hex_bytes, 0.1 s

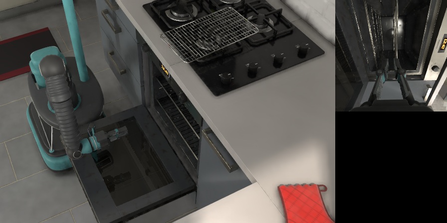R -212 1522 1197, 89 0 46, 0 -100 0, 13. Camera 2032, -1 76 65, 100 1 0

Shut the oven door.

8117BB700800800800D4D
